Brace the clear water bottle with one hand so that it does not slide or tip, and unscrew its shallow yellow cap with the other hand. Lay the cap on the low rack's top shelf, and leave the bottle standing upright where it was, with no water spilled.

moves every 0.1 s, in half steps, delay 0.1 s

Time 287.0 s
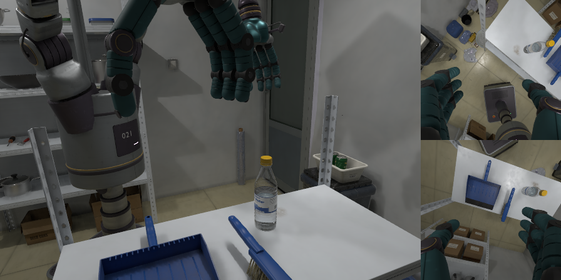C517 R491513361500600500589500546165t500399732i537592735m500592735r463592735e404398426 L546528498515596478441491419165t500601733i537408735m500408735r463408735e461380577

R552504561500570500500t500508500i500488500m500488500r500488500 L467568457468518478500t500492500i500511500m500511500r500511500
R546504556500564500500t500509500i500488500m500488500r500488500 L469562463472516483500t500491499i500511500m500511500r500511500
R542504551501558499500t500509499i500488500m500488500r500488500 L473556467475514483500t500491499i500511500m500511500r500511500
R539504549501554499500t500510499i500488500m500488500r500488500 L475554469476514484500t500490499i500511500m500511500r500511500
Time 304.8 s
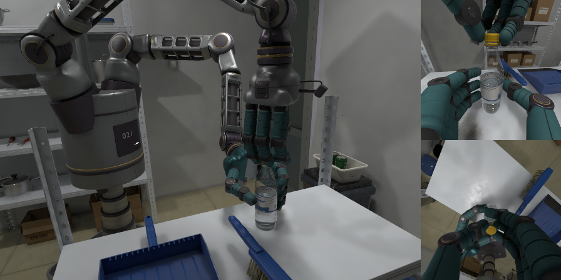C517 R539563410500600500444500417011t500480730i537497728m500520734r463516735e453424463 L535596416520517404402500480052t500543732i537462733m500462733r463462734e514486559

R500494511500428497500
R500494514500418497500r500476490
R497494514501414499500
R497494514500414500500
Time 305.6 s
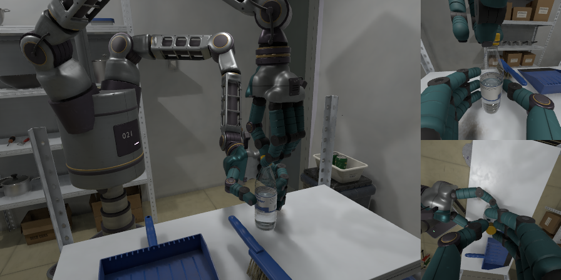C517 R538563415500600499564499423011t500480730i537497728m500519734r463516735e447420453 L535596416520518404402500480052t500543732i537462734m500462733r463462734e514486559

R489494508503416500500
R487494507501416501500
R486494506501416501500
R484494504501416499500
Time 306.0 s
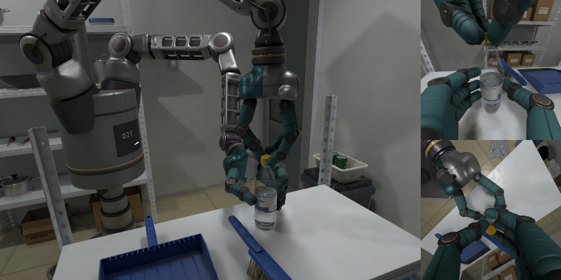C517 R536563416500600499597500476011t500480730i537497728m500519734r463516735e443419447 L535596416520518404402500480052t500543732i537462734m500462733r463462734e514486559

R484494501501416499500
R484494498501416501500
R486494497501416501500
R487494496500416500500t500523490i500499500r500475489
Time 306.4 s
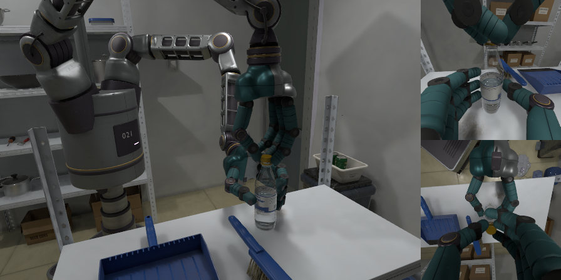C517 R534563416500600500595500532011t500480730i537497728m500519734r463516735e439419441 L535596416520518404402499480052t500543732i537462734m500462733r463462734e514486559

R489494494500416500500
R490494493500416500500
R492494491500416500500
R493494490500416500500
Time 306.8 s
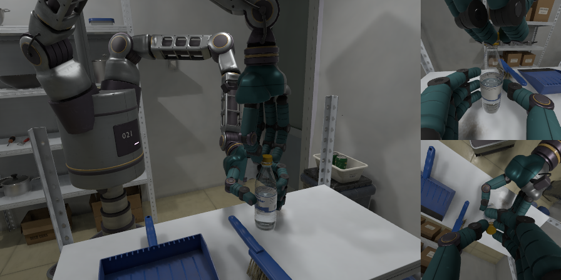C517 R531563414500600500550500587011t500479731i537496728m500519734r463516735e434421433 L535596416520518404402499480052t500543732i537462734m500462733r463462734e514486559

R494494489500416500500
R497494489501414499500
R499494490501414499500
R500494489499416499500
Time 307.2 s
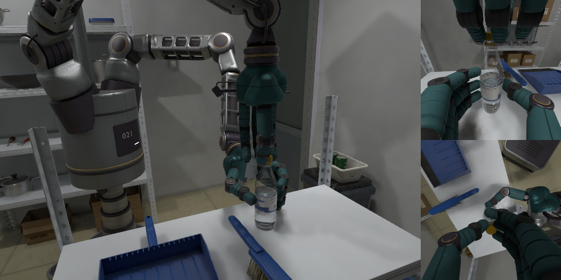C517 R531562412500600501495499600011t500479731i537496728m500519734r463516735e432423427 L535596416520518404402499480052t500543732i537462734m500462733r463462734e514486559

R503494492499416499500
R504494493500424497500
R503496494500438497500
R501496496500452500500
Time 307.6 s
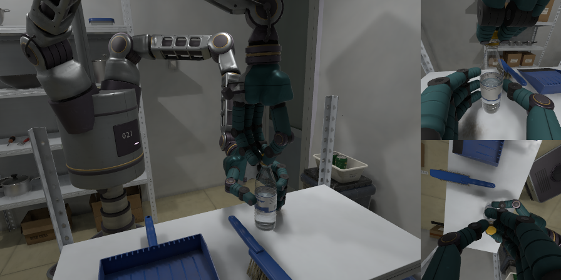C517 R532562409500600500436500577011t500479731i537496728m500519734r463516735e430428421 L535596416520518404402500480052t500543732i537462734m500462733r463462734e514486559

R503494497500462500500
R503492500500472500500
R500488500499480499500
R499486501499488499500
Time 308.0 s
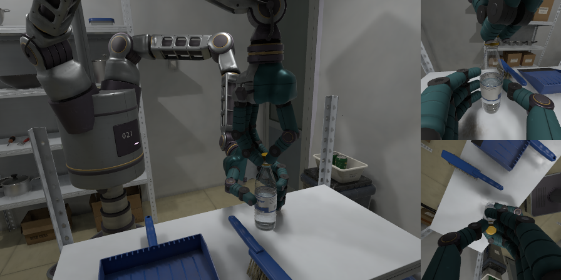C517 R533561408500600500420500561011t500479731i537496728m500519734r463516735e430430420 L535596416520518404402500480052t500543732i537462734m500462733r463462734e514486559

R499486501
R497490503
Rt500518492i500503501m500485494r500477489
Rt500513495i500505502m500487495r500479491 Lt500468489m500515496
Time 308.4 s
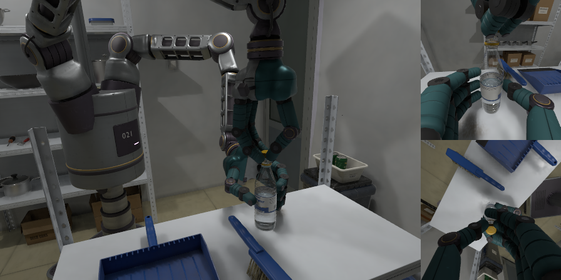C517 R533559408500600500418500558011t500479731i537496728m500519734r463516735e429429420 L535596416520518404402500480052t500543732i537462734m500462733r463462734e514486559

hold
hold
R496484501500504500500 Lt500484496i500507499m500507499r500508498
R493470501500508500500 Lt500501500i500501500m500501500r500501500
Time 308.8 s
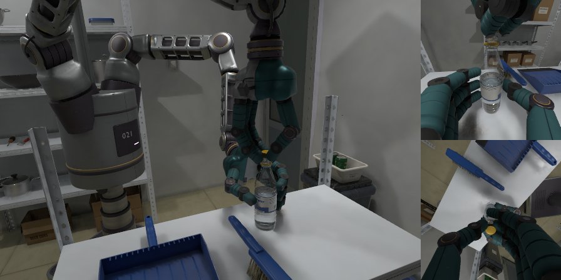C517 R533559408500600500419500558012t500478731i537501730m500518734r463515735e429429420 L535596416520518404402500480052t500543732i537462734m500462734r463462734e514486559

R483456503500510500500t500517493i500499500r500480490 Li500499500m500499500r500499500
R469450505500514500500t500520491i500498499m500486494r500478489 Lt500501500i500499500m500499500r500499500
R448450507500518500500t500523490i500496499m500485494r500477489 Lt500500499i500498500m500498500r500498500
R429454508501522501500t500525489i500496498m500484493r500476489 L497496503t500501500i500498500m500498500r500498500
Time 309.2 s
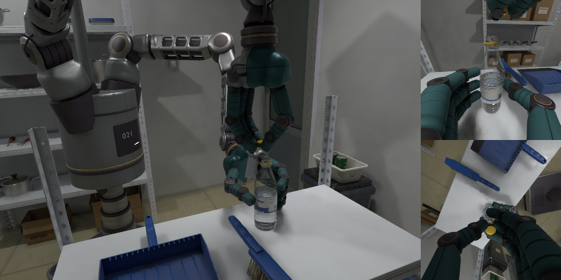C517 R526550409501600499426501567011t500478731i537499729m500518734r463515735e422419421 L535596416519518403402500480059t500547732i537460734m500459734r463459734e514486559

R416470509501522501500 L496494513t500507500i500490500m500491500r500491500
R414486509501522501500t500524489 L494492523t500514500i500485500m500485500r500485500
R415510510503522503500 L493490538t500518499i500482500m500482500r500482500
R422530509503522503500 L490486549t500516499i500484500m500484500r500484500
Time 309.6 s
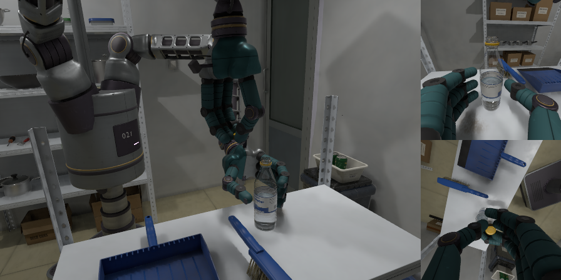C517 R509547411502600499438502579011t500478731i537497728m500518734r463515735e409406421 L534595420520518404402500480084t500558732i537446734m500446734r463445734e515484562

R433552509503522503500 L489484564t500510500
R449566508503524503500 L487480569
R460576505501524504500 L489478575
R472580505501522504500 L489478575
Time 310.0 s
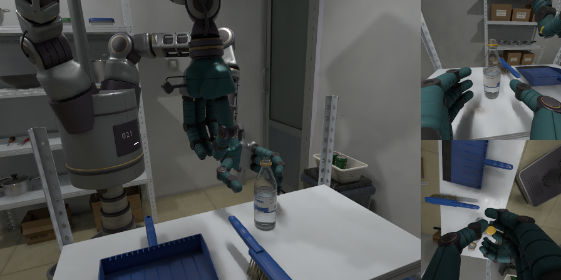C517 R497561412501600500453501588011t500479731i537497728m500518734r463515735e407407420 L532592434521518404402500479103t500567732i537436734m500436734r463436734e516478572

R480582505501522501500 L491476576
R486584503500522500500 L489474575
R490584501499522499500 L491472573e500472545
R493584504499522499500 L494470573e498472544
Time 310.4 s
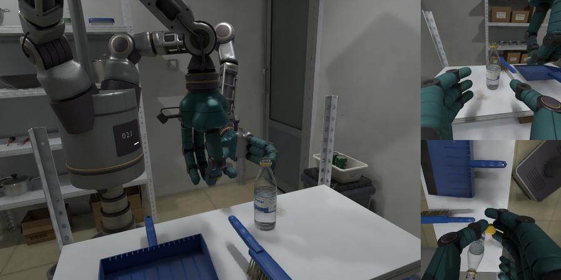C517 R494580412500600501469499595011t500479731i537497728m500518734r463515735e414415418 L530587450521519404402500479103t500567732i537436734m500436734r463436734e516471583

R496584504499522499500 L496468574e497470545
R497582503499520499500 L498466572
R499574501499514499500 L499466571
R499564501 L504462567
